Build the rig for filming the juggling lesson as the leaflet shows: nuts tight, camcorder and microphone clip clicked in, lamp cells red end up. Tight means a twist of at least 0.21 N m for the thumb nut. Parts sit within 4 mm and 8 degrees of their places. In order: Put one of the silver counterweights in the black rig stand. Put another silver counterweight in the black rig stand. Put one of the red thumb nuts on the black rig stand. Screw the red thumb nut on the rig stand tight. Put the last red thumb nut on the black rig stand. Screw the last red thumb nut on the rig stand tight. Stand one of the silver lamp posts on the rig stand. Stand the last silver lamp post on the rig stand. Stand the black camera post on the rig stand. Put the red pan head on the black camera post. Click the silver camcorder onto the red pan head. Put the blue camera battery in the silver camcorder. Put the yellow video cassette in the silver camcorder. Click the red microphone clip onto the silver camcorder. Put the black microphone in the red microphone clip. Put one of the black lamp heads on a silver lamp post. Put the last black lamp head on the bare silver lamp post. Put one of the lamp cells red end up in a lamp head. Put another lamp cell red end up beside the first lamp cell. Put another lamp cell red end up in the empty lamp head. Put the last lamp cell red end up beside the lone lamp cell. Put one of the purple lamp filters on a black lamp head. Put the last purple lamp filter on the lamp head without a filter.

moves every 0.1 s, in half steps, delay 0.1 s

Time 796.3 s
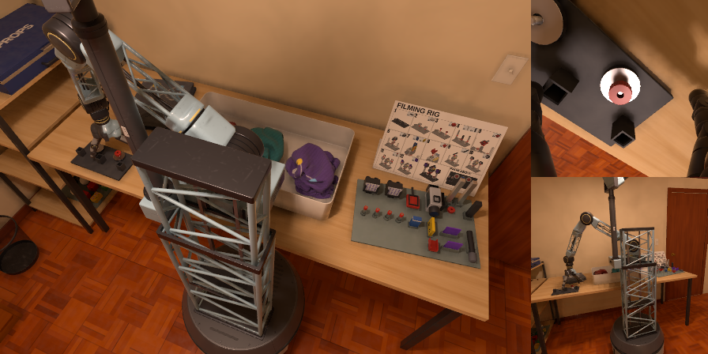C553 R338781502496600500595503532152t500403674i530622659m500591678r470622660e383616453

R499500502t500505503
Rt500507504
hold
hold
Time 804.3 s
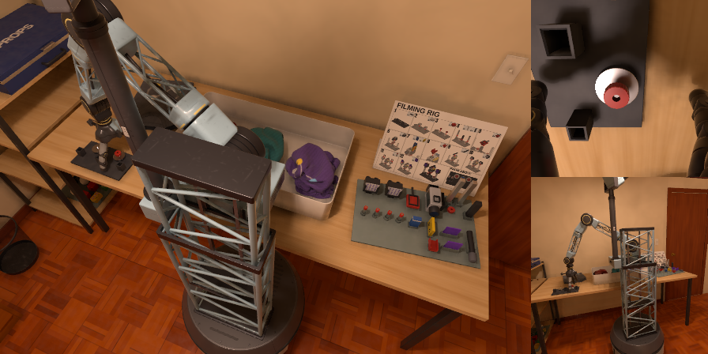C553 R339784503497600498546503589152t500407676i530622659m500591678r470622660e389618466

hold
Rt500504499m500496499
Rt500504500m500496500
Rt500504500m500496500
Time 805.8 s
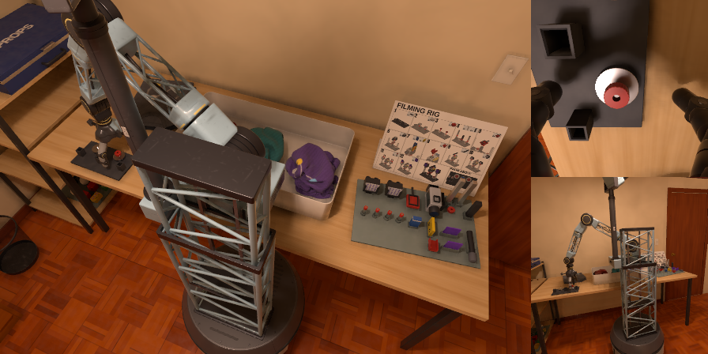C553 R339784503497600498546503589123t500424676i530625657m500570678r470621660e389618465

Rt500503500m500496500
Rt500503499m500496500
Rt500504499m500496500
Rt500504500m500495500
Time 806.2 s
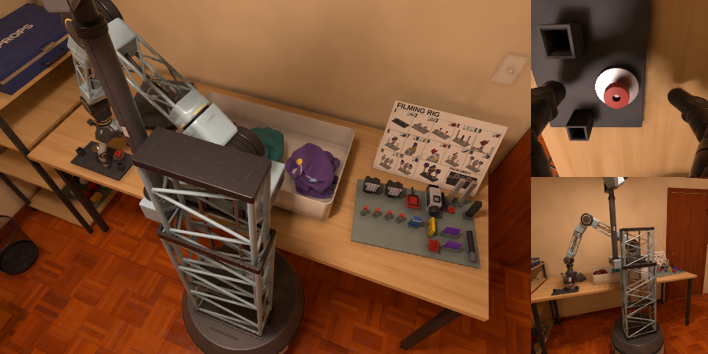C553 R339784503497600498546503589114t500428676i530625657m500565678r470621660e389618465

Rt500504500m500495500
Rt500504500m500495500
Rt500504500m500495500
Rt500504500m500495500
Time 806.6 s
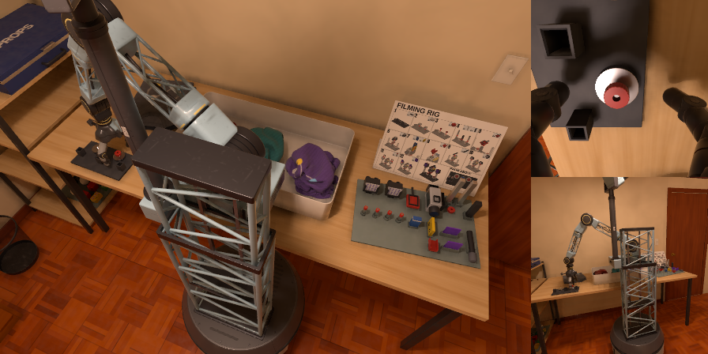C553 R339784503497600498546503589103t500432676i530625657m500559678r470621660e389618465

Rt500504500m500495500
Rt500504500m500495500
Rt500505500m500495500
Rt500505500m500495500
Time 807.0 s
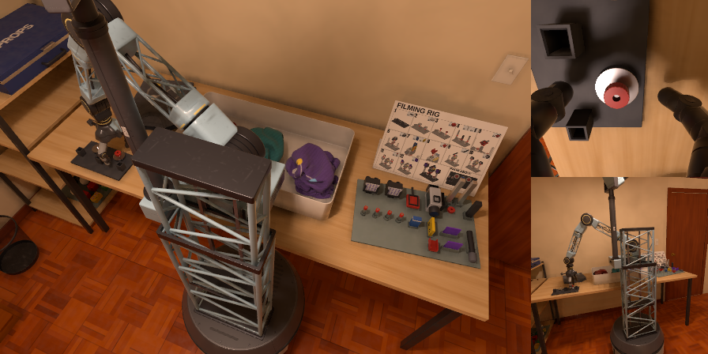C553 R339784503497600498546503589093t500437676i530625657m500553678r470621660e389618465

Rt500505500m500495500
Rt500504500m500495500
Rt500504500m500495497
Rt500504500m500495495
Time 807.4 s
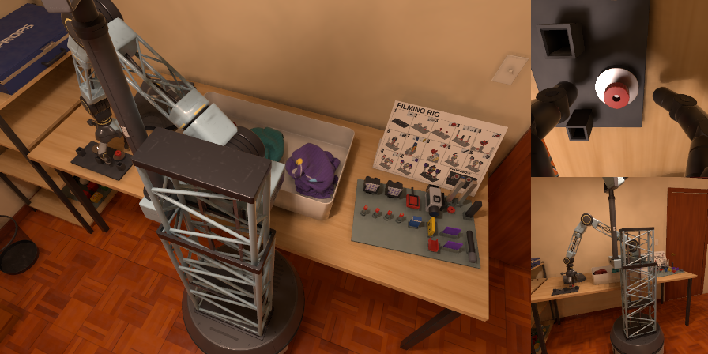C553 R339784503497600498546503589083t500442676i530625657m500547678r470621660e389618465

Rt500504500m500495493
Rt500505500m500496493
Rt500505500m500496493
Rt500505500m500496493
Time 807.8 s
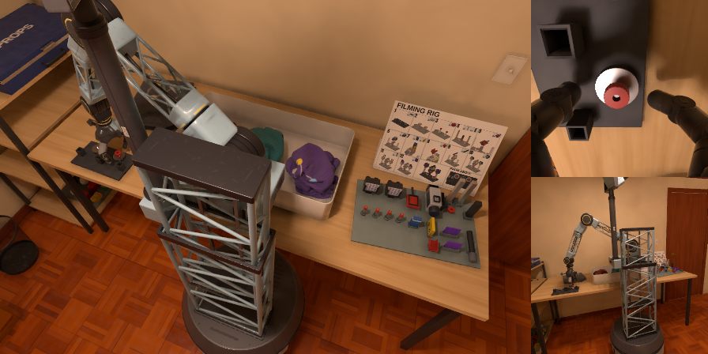C553 R339784503497600498546503589070t500446676i530625657m500540669r470621660e389618465

Rt500505499m500496493
Rt500505497m500496494
Rt500505495m500496496
Rt500505493m500496499
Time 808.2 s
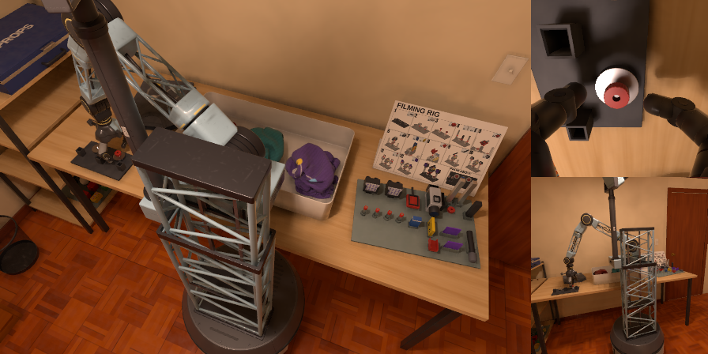C553 R339784503497600498546503589058t500453674i530625657m500534661r470621660e389618465

Rt500504493m500496499
Rt500506490m500495500
Rt500505491m500495500
Rt500504492m500495500
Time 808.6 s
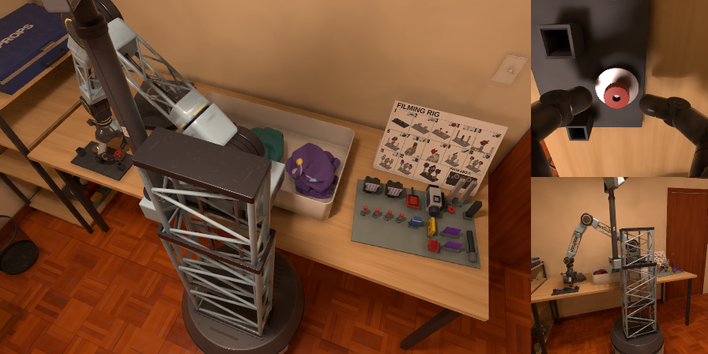C553 R339784503497600498546503589045t500461664i530625657m500529660r470621660e389618465

Rt500503496m500495500
Rt500503499m500495500
Rt500503500m500495500
Rt500503500m500495500
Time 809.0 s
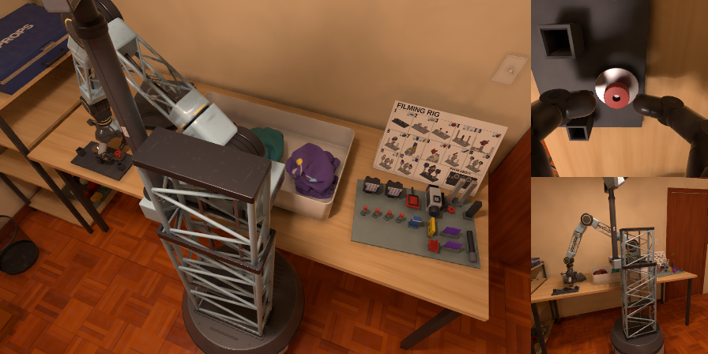C553 R339784503497600498546503589035t500465658i530625657m500523660r470621660e389618465

Rm500495500
Rt500505500m500495500
Rt500507500m500495500
Rt500507500m500495500
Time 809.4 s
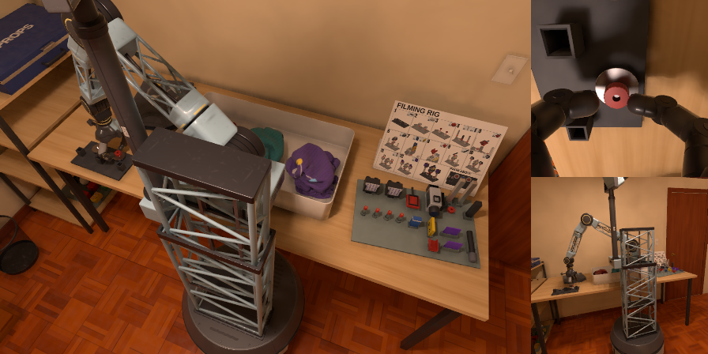C553 R339784503497600498546503589026t500468658i530625657m500518660r470621660e389618465

Rt500506500m500500499
R499500497t500505500
Rt500501499m500498499
Rt500501499i500497502m500494498r500502498
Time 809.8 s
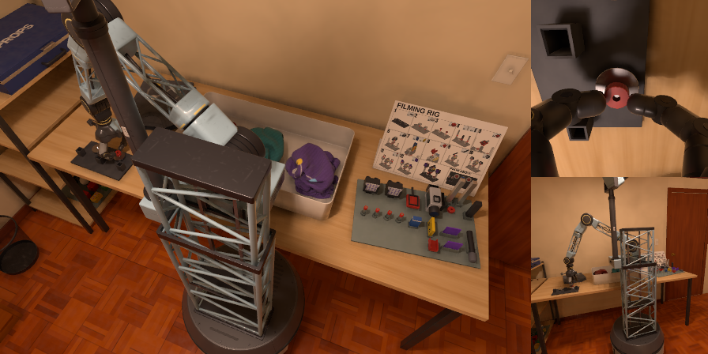C553 R339784503497600498546503589020t500475658i530625657m500518660r470621660e389618465

Rt500502498i500493506m500491497r500497502
Ri500492506r500493505
R500500500i500492506r500493505
Ri500492506r500496503
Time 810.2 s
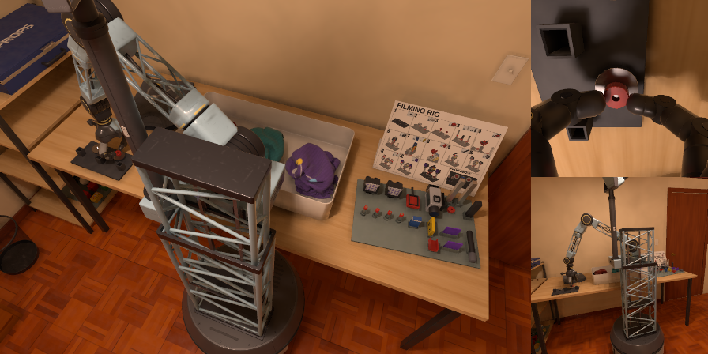C553 R339784503497600498546503589020t500474658i530617663m500517660r470612668e389618465

Ri500492505r500499500
Ri500492505r500501499
Ri500492505
Ri500492504r500503498
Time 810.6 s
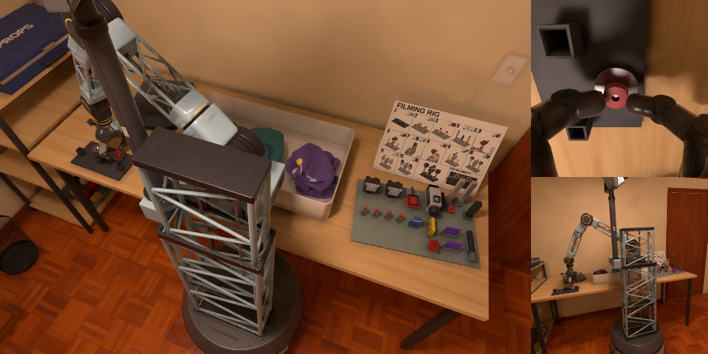C553 R339784503497600498546503589020t500474658i530608669m500517660r470604673e389618466

R501498498i500492504
Ri500493504
hold
Ri500496503
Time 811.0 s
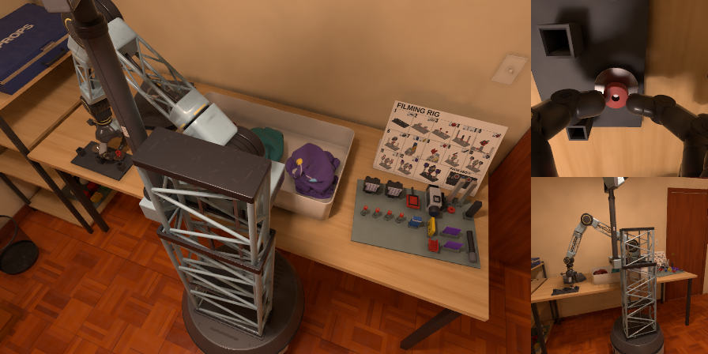C553 R339784503497600498546503589020t500474658i530599674m500517661r470604673e389618465

R500500500
hold
hold
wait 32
R503500499500504500500
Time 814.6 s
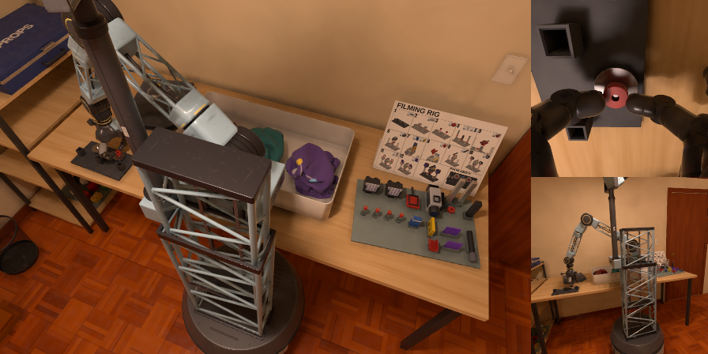C553 R339784503497600498546503589020t500473658i530595676m500517661r470604673e389618466

R503500499500514500500
R503500499500520500500
R501500498500522500500
R501500498500522500500
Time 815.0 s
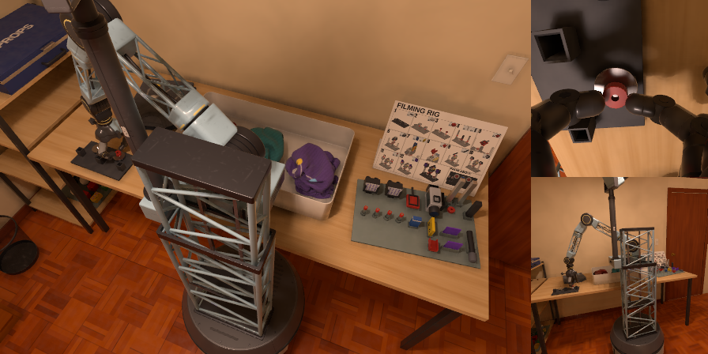C553 R339784503497600498555503584020t500473658i530595676m500516661r470604673e389618465

R501498498500522500500
R501498498500524500500
R501500498500524500500
R500500500500522500500
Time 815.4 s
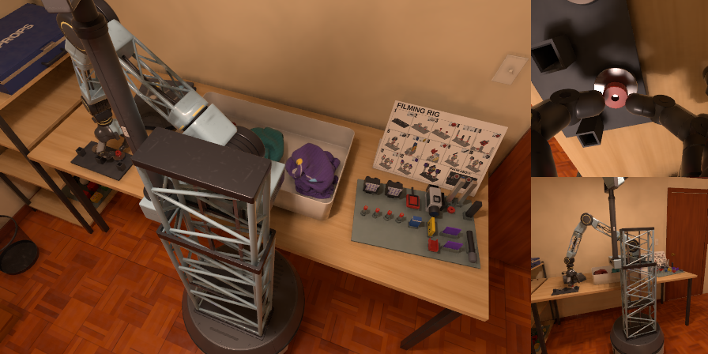C553 R339784503497600498568503573020t500473658i530595676m500516661r470604673e387617463

R500498500500522500500
R500498500500522500500
R500500500502522501500
R500500500502522501500
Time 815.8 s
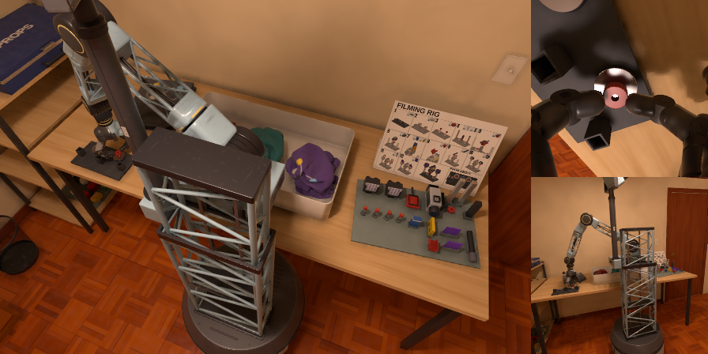C553 R339784503496600499579504562020t500473658i530595676m500516661r470604673e386618460

R500498500500522500500
R500500500500524500500
R500500500500524500500
R501498498500522500500
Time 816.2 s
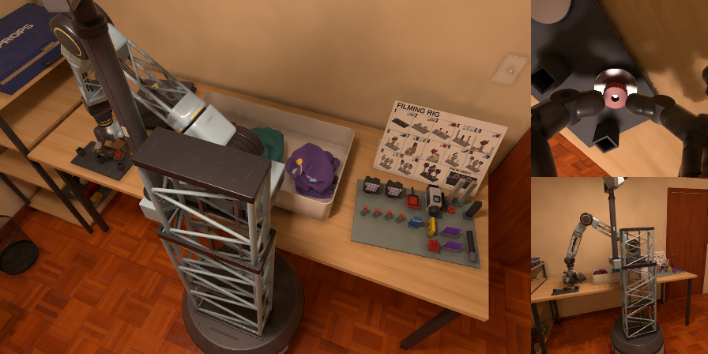C553 R339784502496600500588504548020t500473658i530595676m500516661r470604673e385618458

R501500498500522500500
R501500498500522500500
R500498500500522500500
R500500500500522500500
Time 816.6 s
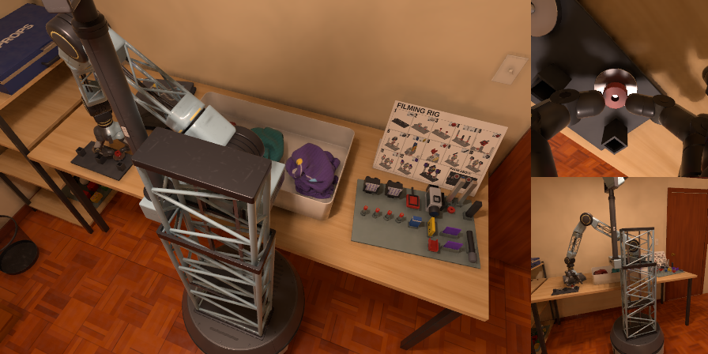C553 R339784502496600500594504533020t500473658i530595676m500516661r470604673e383618455

R500500500500522500500
R501500498500522500500
R501500498500524500500
R501500498500518500500
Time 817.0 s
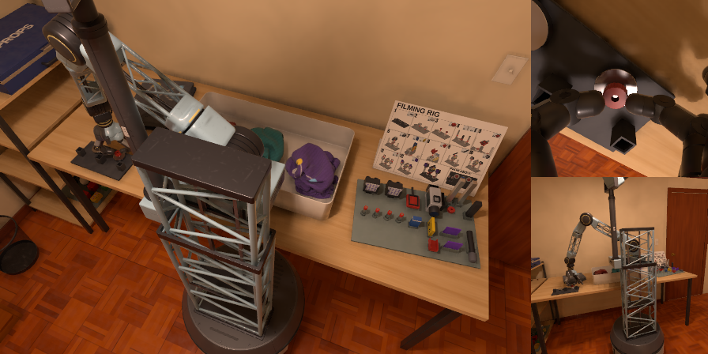C553 R339784502496600501598504518020t500473658i530595676m500516661r470604673e382618453

hold
R500500500501502498500
hold
R500500500500500500500
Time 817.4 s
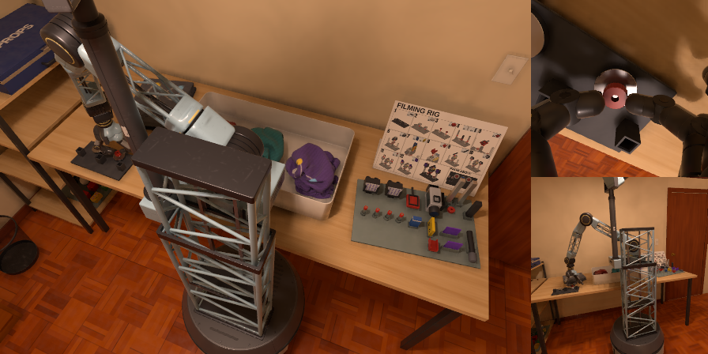C553 R339784502497600501599503512020t500473658i530595676m500516661r470604673e381619451

Rt500502499m500497498r500502499
Rt500500501m500499500r500501500
Rt500499500m500501500
hold
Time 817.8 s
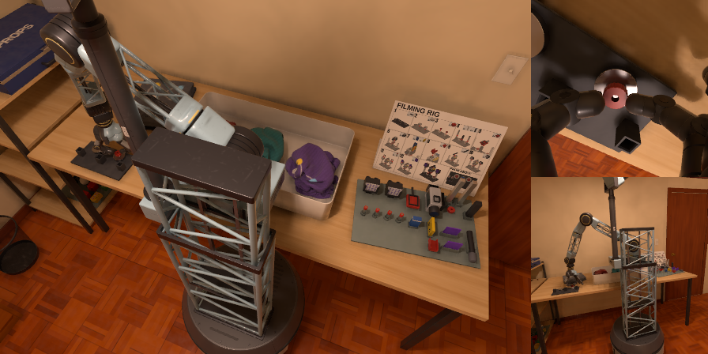C553 R339784502496600501599503512020t500473658i530595676m500516661r470605672e381619451

Rt500498500m500502500
Rt500497500i500510495m500505500r500507495
Rt500495500i500517490m500510500r500512492
Rt500492500i500521487m500512499r500509493
Rt500491503i500515489m500512499r500514489
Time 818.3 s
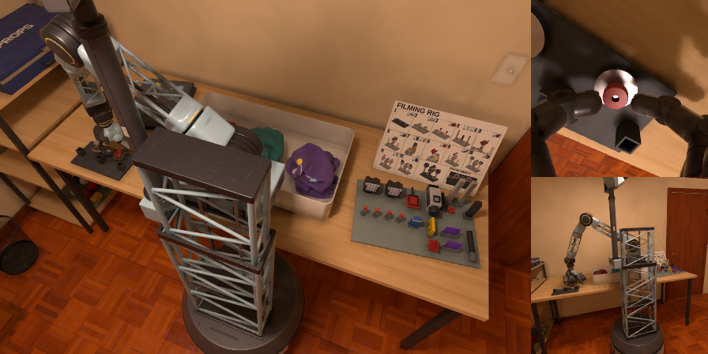C553 R339784502496600501599503512031t500469658i530608670m500524661r470609670e381619451

Rt500489508i500512491m500511503r500510492
Rt500490512i500505496m500511509
Rt500489514m500508511r500507494
Rt500489511i500504496m500511514
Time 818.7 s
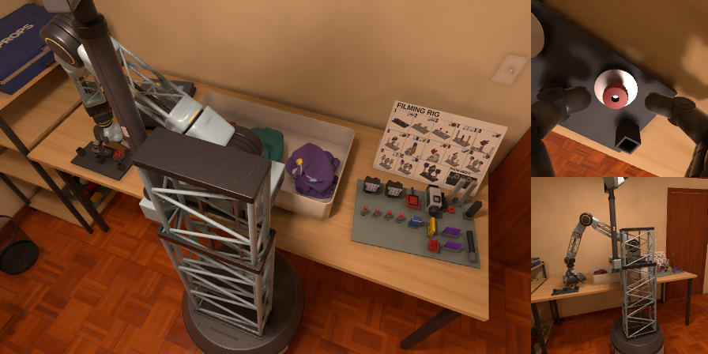C553 R339784502496600501599503512059t500457668i530621660m500539667r470615665e381619451

Rt500488506i500503497m500511510
Rt500486501m500511505
Rt500484498m500510501
Rt500482497m500511500
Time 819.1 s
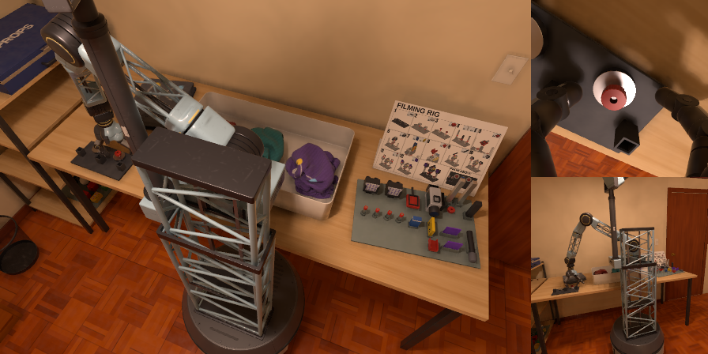C553 R340784503496600501599504511084t500445676i530624657m500552678r470616665e381619452

R498498495t500480497m500511500
Rt500478497m500511500
Rt500474497m500511500
Rt500470496m500511500
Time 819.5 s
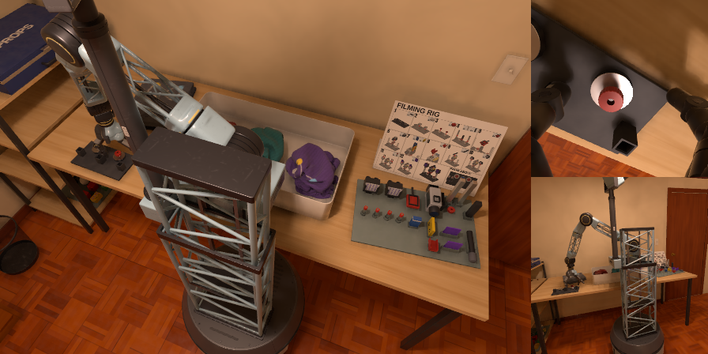C553 R340784503497600501599503510110t500433675i530624657m500566678r470616665e381619452

Rt500468494m500511500
Rt500469492m500511499
R488500483t500474493m500511500
Rt500480494m500511500
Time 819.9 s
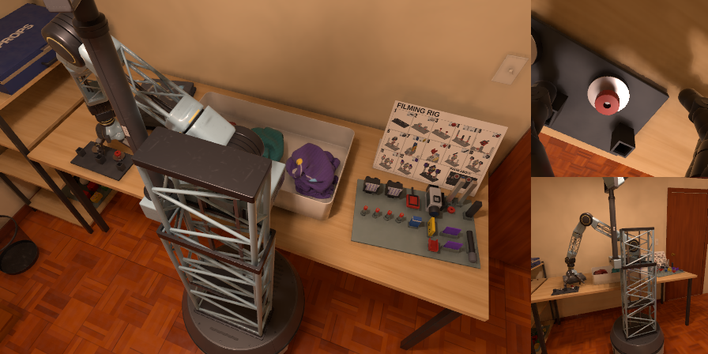C553 R341784504497600502600503508142t500415676i530624657m500580678r470616665e381619452

Rt500486495m500508500
Rt500487495
R489500486t500488495
Rt500489495
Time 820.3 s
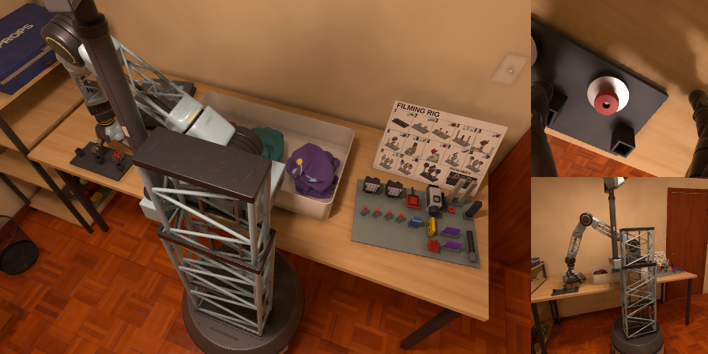C553 R341784504496600502600504507152t500413678i530624657m500590678r470616665e381618452

Rt500489495
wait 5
Rt500488495
hold
hold
R492502485500496500500
R492500485500500500500
R491500487498504499500
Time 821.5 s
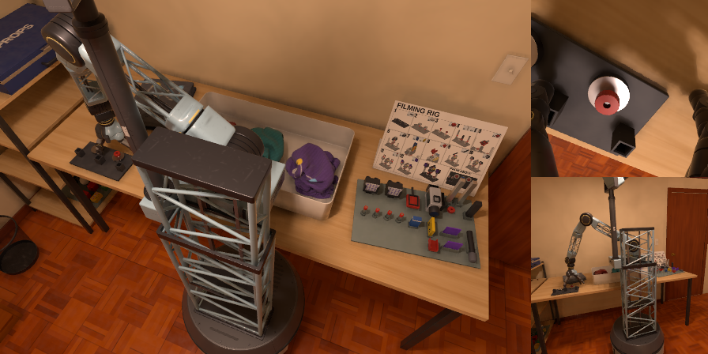C553 R340784504496600502600504507152t500413678i530624657m500590678r470616665e381618452

R492498489498504499500
hold
hold
R500500496500496500500t500498500
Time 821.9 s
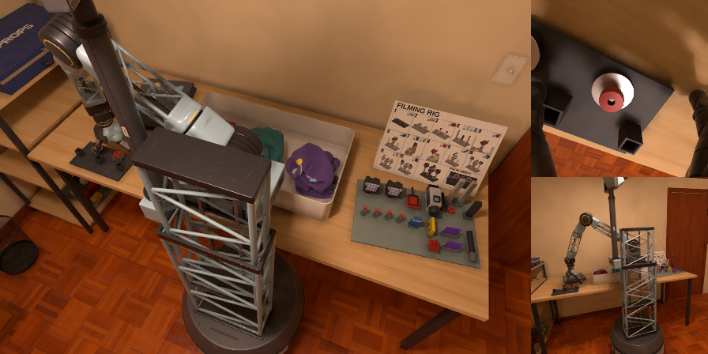C553 R339784502496600502600504501152t500405674i530624657m500590678r470616665e380619450

R502500501t500501501
R502500501t500504502
Rt500506503
Rt500506503
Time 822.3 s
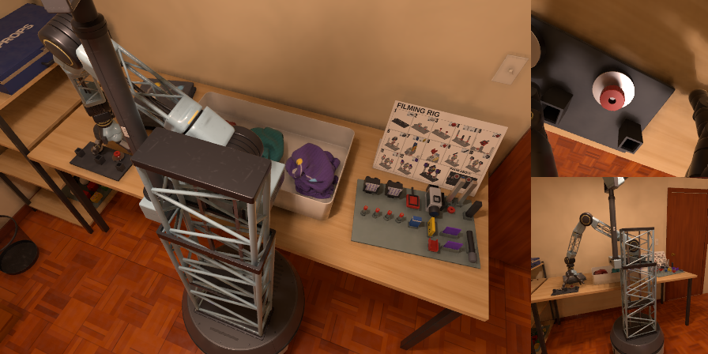C553 R339784502496600502600504503152t500402673i530624657m500590678r470616665e380619450

R501494498t500506503
R501488498t500507503
R502482496t500507503
R502478496t500506503
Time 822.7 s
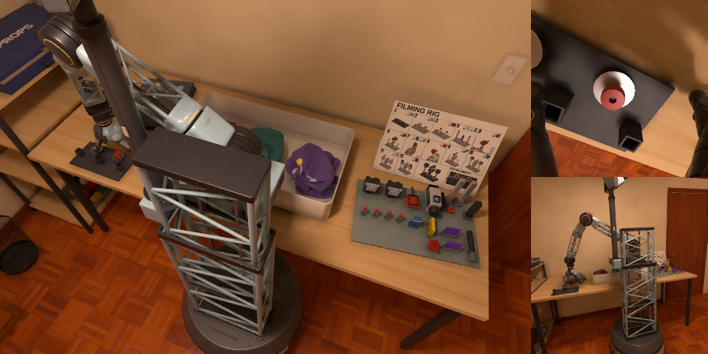C553 R339783502496600502600504502152t500405675i530624657m500590678r470616665e381618450

R501476498
R500476500t500504502
R499484502t500499500
Rt500498498
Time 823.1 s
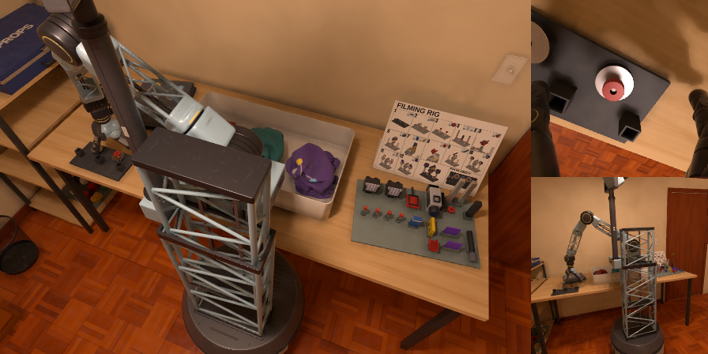C553 R339778502496600502600504503152t500410678i530624657m500590678r470616665e382615448

Rt500498498
Rt500498499
hold
hold
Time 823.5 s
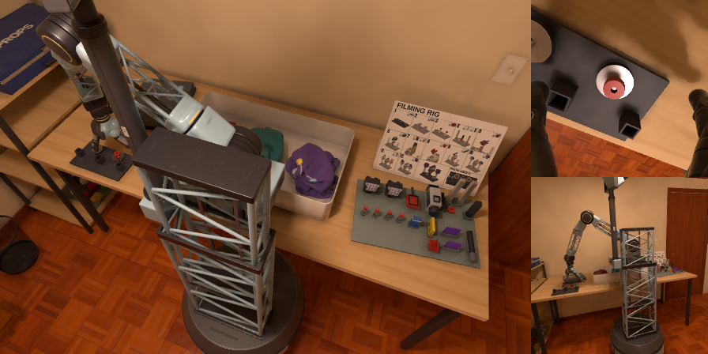C553 R339778502496600502600504503152t500407676i530624657m500590678r470616665e382615448

hold
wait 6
R500500500500492500500t500502500m500498500r500509492
R500498500500484500500t500506500m500494500
R500498500501472498500t500508500m500492500
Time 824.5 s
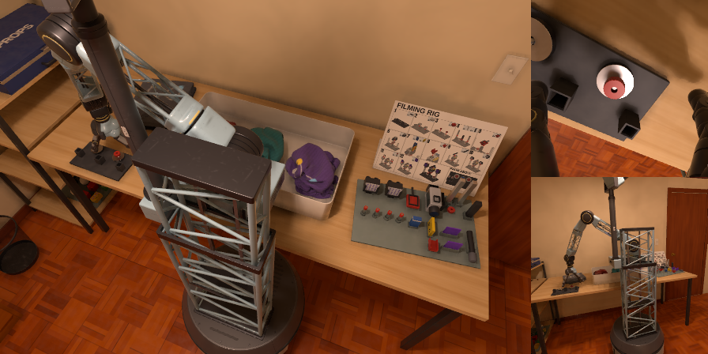C553 R339778502496600501600504506152t500409676i530624657m500589678r470618663e383615448

R501498498501466498500t500509499m500491500
R501498498500462500500t500510499m500490500
R503498499500460500500t500509500m500490500
R502500501500460500500t500507500m500490500
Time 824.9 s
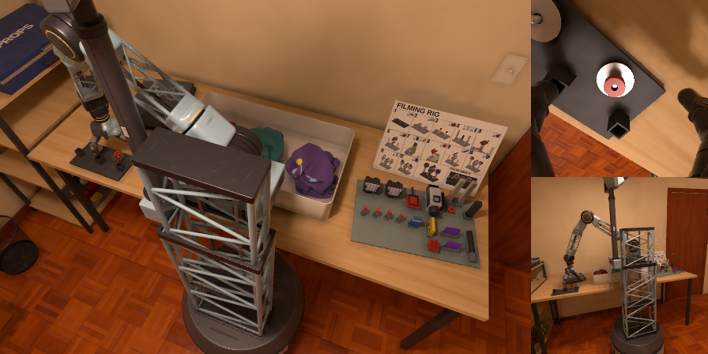C553 R339777502497600501595503531132t500421676i530624657m500576678r470620661e384614451

R499502497500462500500t500506500m500490500
R499500497500462500500t500506500m500489500
R501498498501462498500t500507500m500489500
R500498500501462498500t500508500m500489500
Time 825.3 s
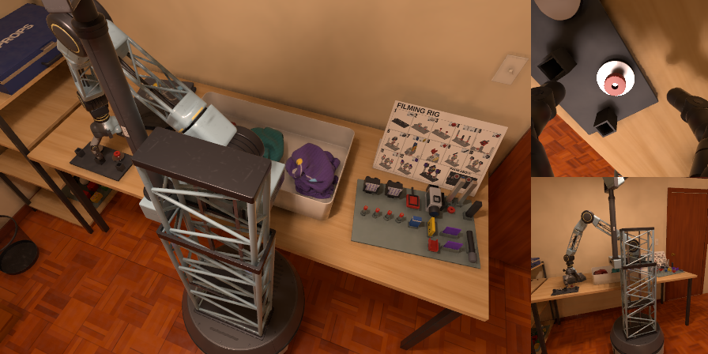C553 R339777502497600500583502556111t500428677i530624657m500563678r470620661e387613454

R498500499500460500500t500508499m500489500
R498500499500460500500t500509499m500489500
R501500498500462500500t500509500m500489500
R499500497500462500500t500509500m500488500
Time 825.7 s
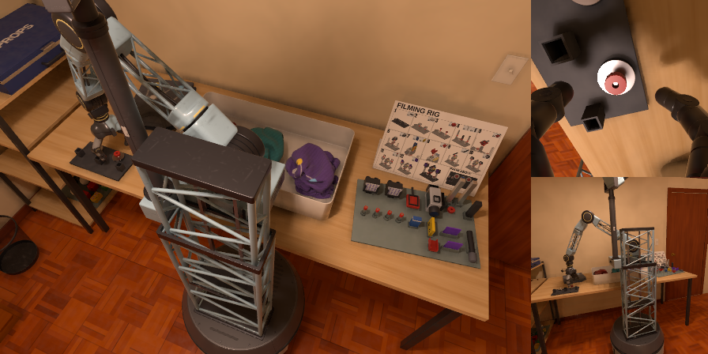C553 R339777502497600500564501577089t500437676i530624657m500549678r470620661e388613458

R500500500500462500500t500509500m500488500
R500500500501462498500t500509500m500488500
R499500497501462498500t500509500m500489500
R498502499500462500500t500510500m500494500
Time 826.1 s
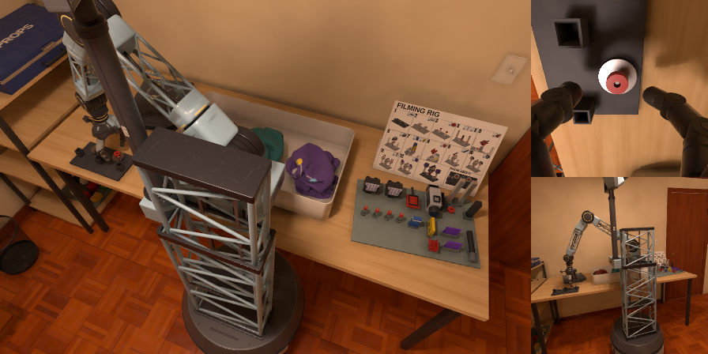C553 R338778501498600500540501592064t500447676i530624657m500535678r470620661e390613461

R500502500500462500500t500511500m500495500
R502500501500460500500t500512500
R499498497500460500500t500512500
R500500500500462500500t500508500
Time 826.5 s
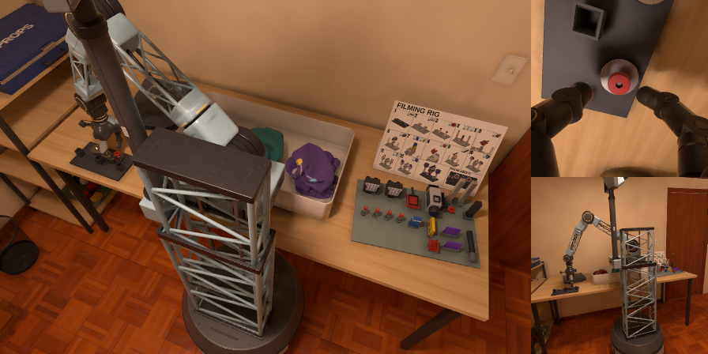C553 R338778501499600500512500599046t500460676i530624657m500529678r470620661e392613464

R498500499501462498500t500502499i500498502m500494498r500503497
R500500500501462498500t500502500i500501500m500499500r500504496
R498498499500462500500t500505500m500501500
R500500500500462500500t500503500i500499500m500499500
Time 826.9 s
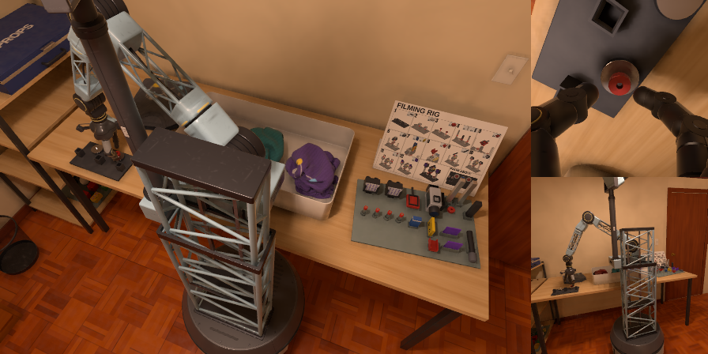C553 R338778501499600500485500599038t500465676i530625657m500526678r470620661e394613467

R500502500500462500500t500505499i500496503m500493498r500502499
R499502497501462498500t500502500i500501499m500501500r500505495
R501500498501466498500i500503497
R499500497500474500500i500503497
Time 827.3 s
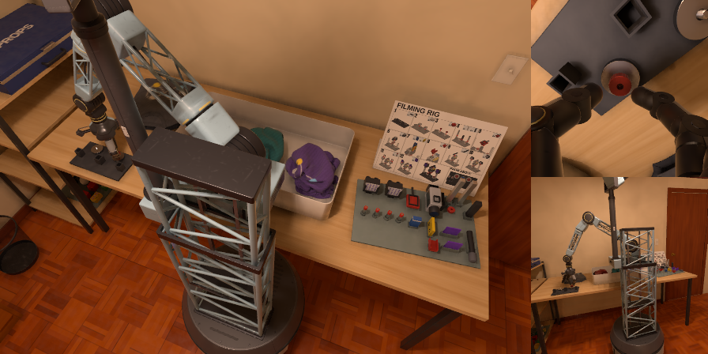C553 R338778501500600500458500591032t500469676i530619662m500525677r470622659e395614470

R500500500500482500500i500505496
Ri500508493
Ri500508493
Ri500504497
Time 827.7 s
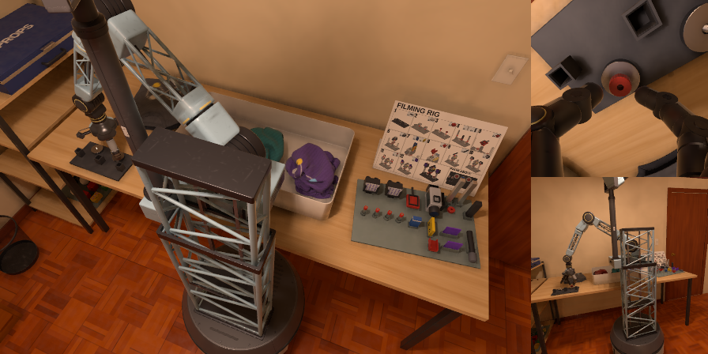C553 R338778501500600500449500586035t500469676i530623659m500527678r470625657e396614471

hold
R501502498
R501508498
R500516500
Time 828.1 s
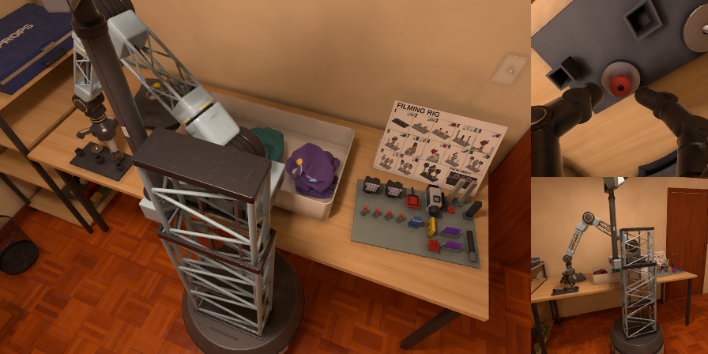C553 R338779501500600500449500586035t500470676i530625657m500527678r470625657e396614471

R499520502499500502500
R498520504
R501516503
R500512500
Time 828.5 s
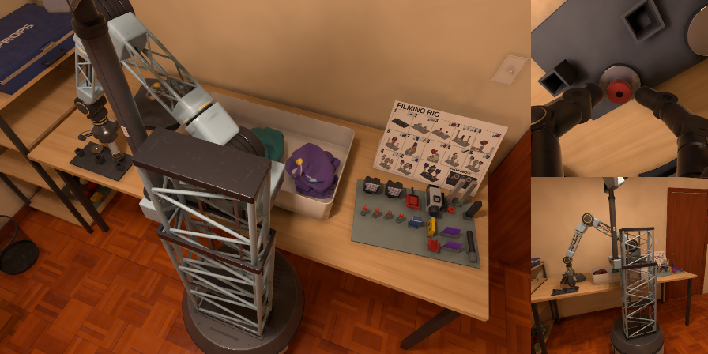C553 R337783502500600500449500586035t500470676i530625657m500527678r470625657e395617473

hold
hold
hold
Rt500504500m500497500
Rt500505500m500496500
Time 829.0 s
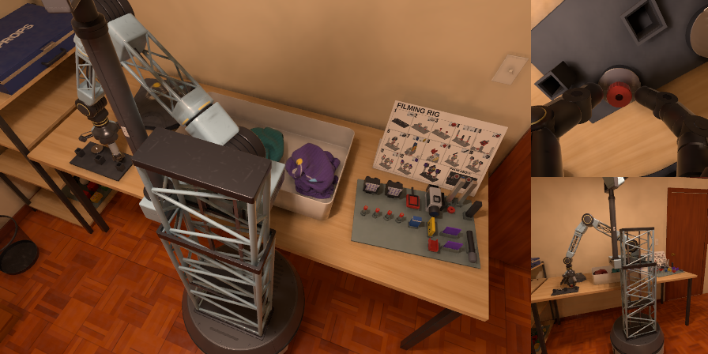C553 R337784501500600500449500586034t500470676i530625657m500527678r470625657e394618473

Rt500505500m500496500
Rt500505500m500496500
Rt500505500m500496500
Rt500499500m500496500
R499500502500508500500t500503499i500499501m500497499r500499501
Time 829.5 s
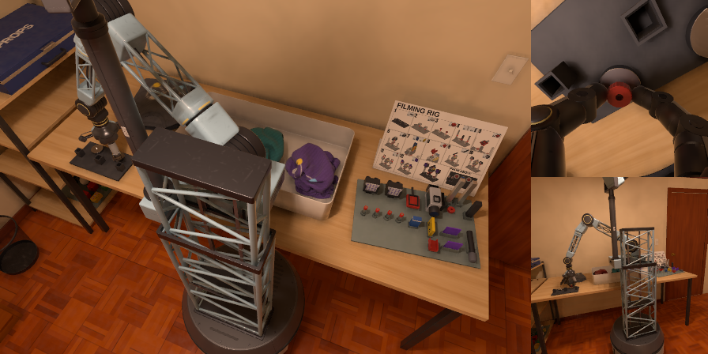C553 R337784501500600500449500586025t500475676i530625657m500523678r470625657e394618473

R499500502500522500500t500506498i500494505m500493497r500496503
R500500500500544500500t500508497i500493506m500491496r500493506
R502498501500566500500i500492506m500492497r500492506
R502498501502580501500t500508498i500492506m500492498r500492506
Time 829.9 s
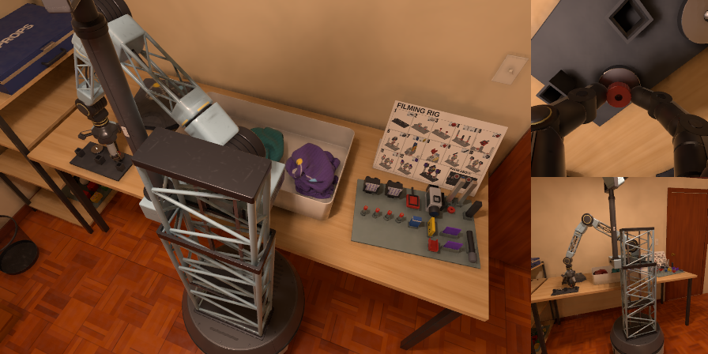C553 R337784502500600500469500595023t500475676i530619661m500521677r470620661e393618471

R502498501502584501500i500492506r500492506
R500498500502584501500i500492505r500492505
R502498501500584500500i500492505m500491497r500492505
R502498501500584500500i500492505r500492505
